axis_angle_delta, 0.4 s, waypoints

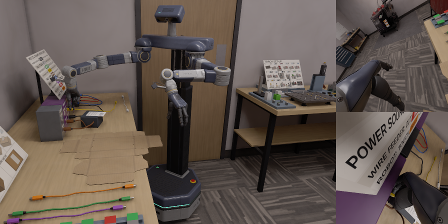R 601 -389 124, 33 26 -91, -67 -61 -42, 9, tips 13 35 124, 25 58 125, 5 59 126, -10 43 56, -22 41 51. L 502 335 182, 7 -2 -100, -28 -96 0, 96, tips 15 12 123, 24 -104 125, 6 -106 125, -10 -40 66, -21 -39 59. Base. Camera 1525 942 667, -79 -51 -35, -55 84 2

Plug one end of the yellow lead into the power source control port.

right position: 0.9 -0.8 0.2; rotation: -0.49 -0.85 -0.19 0.8; gripper: 0.1; thumb: 0.6 3.0 -1.4; index: -0.3 -1.6 -0.6; middle: 0.0 -1.7 -0.8; ring: 0.0 0.0 0.0; little: 0.1 -0.1 0.1
left position: 0.2 -0.1 -0.1; rotation: 0.44 0.88 -0.17 0.2; thumb: 0.0 0.0 0.0; index: 0.0 -0.2 0.0; middle: 0.0 -0.1 0.0; ring: 0.0 0.0 0.0; little: 0.0 0.0 0.0
base: 0.0 0.0 0.0
